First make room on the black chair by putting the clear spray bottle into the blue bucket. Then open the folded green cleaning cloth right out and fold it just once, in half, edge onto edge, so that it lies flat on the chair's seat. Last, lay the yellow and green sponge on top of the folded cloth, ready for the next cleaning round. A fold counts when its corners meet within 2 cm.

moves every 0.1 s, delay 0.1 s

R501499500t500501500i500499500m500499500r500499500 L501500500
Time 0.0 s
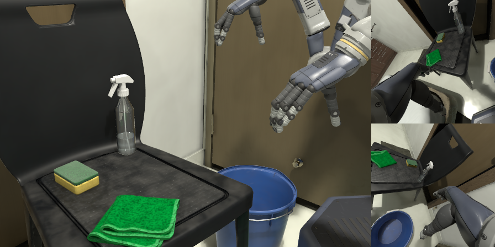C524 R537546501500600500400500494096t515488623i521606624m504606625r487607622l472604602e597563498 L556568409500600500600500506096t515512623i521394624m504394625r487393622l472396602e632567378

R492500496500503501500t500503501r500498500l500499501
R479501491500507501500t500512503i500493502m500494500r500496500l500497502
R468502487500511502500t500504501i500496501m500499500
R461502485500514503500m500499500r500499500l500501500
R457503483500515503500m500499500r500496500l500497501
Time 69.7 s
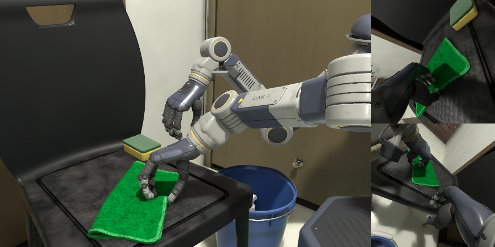C524 R500603473500600500422500438030t514525624i521569626m504569625r487570622l473571610e567609498 L486615417481594471595511472028t514475624i521432625m504431625r487431621l472429609e556539360

L497502500500499499500t503513500i500491500
Lt504511500i500494500m500497500l500497500
Li500499500
L502503500t503506501i500503501
Lt503505501i500504500
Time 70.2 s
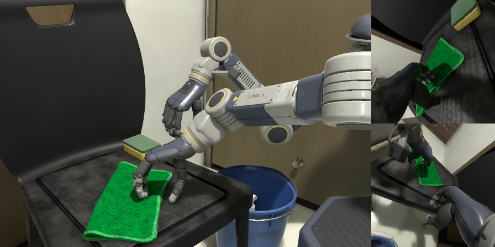C524 R500603473500600500422500438030t514525624i521569626m504569625r487570622l473571610e567609498 L485614418482594471596509472047t515485623i521420625m504425625r487424621l472422609e556539361

Lt503504501i500503500
Lt504503501i500502500
Lt504502501
L502502499
L502496499t504501501
L501489500t502498501i500504500m500504500r500504500l500504500
L500488500497497503500t498489500i500505500m500505500r500505500l500505500
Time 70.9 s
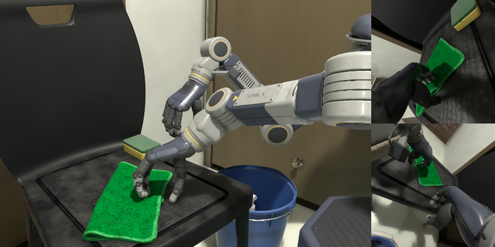C524 R500603473500600500422500438030t514525624i521569626m504569625r487570622l473571610e567609498 L485614418483594471596509472046t517486625i521425625m504425625r487424621l472422609e556538361

L499493500494494505500t497487499i500509500m500508500r500508500l500508500
L499496502493493507500t498486499i500512500m500512500r500512500l500511500
L499496502493494507500t500495499i500503500m500502500r500507500l500506500
L499497501496496504500t501483495i500508497m500504498r500506500l501505500
L500499499t500497500i500503500m500503500
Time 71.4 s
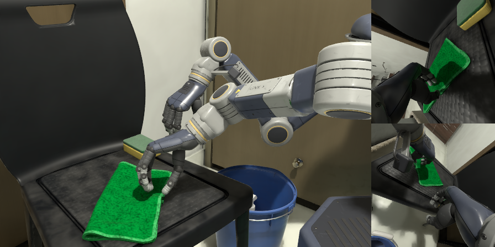C524 R500603473500600500422500438030t514525624i521570626m504569625r487570622l473571610e567609498 L484610418478589460597516480019t515470624i521437626m504436625r487437622l472434609e555537368

L500504499e500499503
L500508500t500502501i500499500m500500501l500501500e499502504
L499508500t502483494i500509497m500505498
L499507500t500497499i500503499m500502499r500504500l500505500
L500506500t501492498i500506499m500504499r500506500l500506500
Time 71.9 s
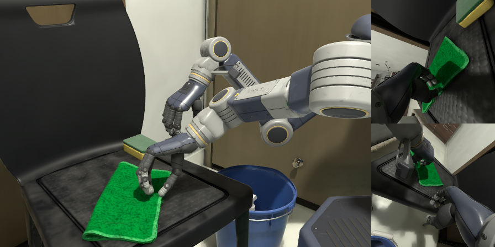C524 R500603473500600500422500438030t514525624i521569626m504569625r487570622l473571610e567609498 L484613418477588459597516481006t516461622i521442624m504439625r487439622l473437609e554538370

L500505499t499510504i500495502m500498501r500499500l500499500
L500502499
Lt499509503
Lt500509502i500496501
Li501497500
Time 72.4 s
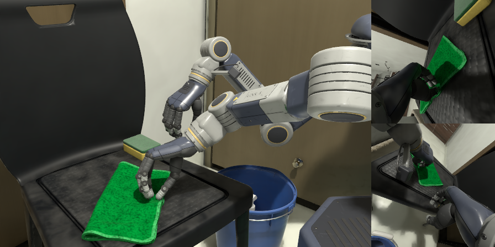C524 R500603473500600500422500438030t514525624i521570626m504569625r487570622l473571610e567609498 L483614418477588459597516481006t515462624i521441625m504440625r487440622l472438609e554539370

Lt500508501i501497500
Lt500508501i501497501
Lt501507501i500498501
Lt501506501
hold
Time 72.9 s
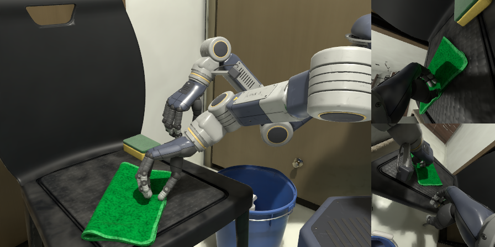C524 R500603473500600500422500438030t514525624i521569626m504569625r487570622l473571610e567609498 L483614418477588459597516481013t514467624i521439626m504440625r487439622l472437609e554539370

Lt502500500i500501500r500505500l500505500
R500500497t501498500i500501500m500501500r500501500l500502500 L501497498500501499500i500502500
R498500491 L500487496501502499500t501500500i500501500r500502500l500502500
R496500487t500498500i500502500m500502500r500502500 L497480491504506497500t500506501i500494500m500494500r500491500l500492500
R496500486t500499500 L492483484508515491500t500509501i500491500m500491500r501491499l499487500
R497500488 L487490479511522488500t500506500i500494500m500494500r500491500l500491500e514501455
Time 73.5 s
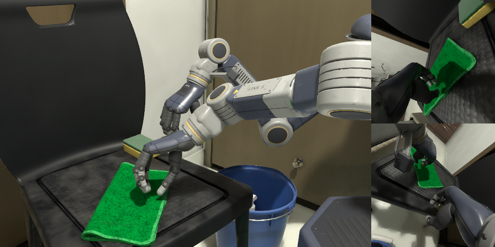C524 R498603469500600500422500438033t515523624i521571626m504571625r487572622l473573610e566609497 L482609416479591464596512474019t515470624i521436626m504436625r487438622l472436610e555536365

R499500493 L486494479512522489500t500511500i500489500m500489500r500487500l501489500
L486495481512520490500t500507500i500493500m500493500r500492500l501493500
L486497482512520490500t500506500i500495500m500495500r500494500l500494500
L486499481511520490500t500511500i500490500m500490500r500490500l500489500
L488502482510518491500t500504500i500496500m500496500r500495500l500496500
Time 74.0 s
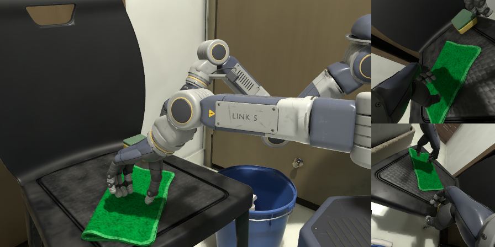C524 R498603467500600500422500438034t515523624i521572626m504571625r487572622l473573610e566609496 L474607406491599492580502440042t515481624i521425626m504425625r487425622l472422610e560545346

L492510488507513494500t500510500i500490500m500490500r500490500l500491499
R499500497499501501500 L496516493503507497500t500507500r500493500
R495501487498504502500 L498517495501503499500
R491502476498508504500 L499514496
R486504464497511506500
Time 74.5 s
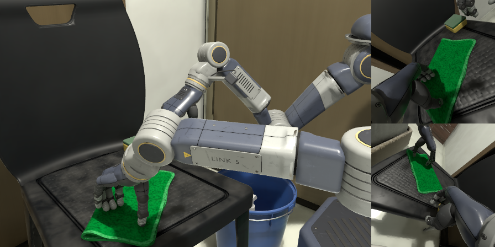C524 R496604462498600498419497441034t515523624i521572626m504571625r487572622l473573610e566609495 L471614401499600502569502428065t515493625i521413626m504413625r487413622l472411609e558560348

R484505458495512508500 L500501500
R484506458495512508500
R486507464496511507500
R493512477498506504500
R498513489
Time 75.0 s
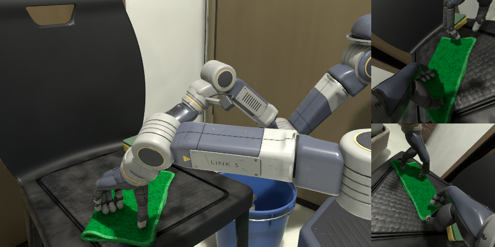C524 R487607442485599493410483460034t515523624i521572626m504571625r487572622l473573610e568612485 L471614401499600502569502428066t515494624i521413626m504413625r487413622l472411609e558561348

R500507496500501501500 Lm500499500
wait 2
Lt499500500
hold
R500500500
R499503500
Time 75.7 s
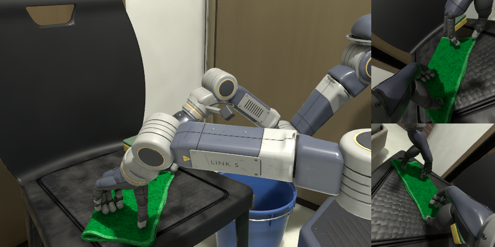C524 R487610440484598493410482461034t515523624i521572626m504571625r487572622l473573610e570614484 L471614401499600502569502428066t515494624i521413626m504413625r487413622l472411609e558561348

R498507499
R499509499
R500508499
R503505498500501500500
R507503494500503500500
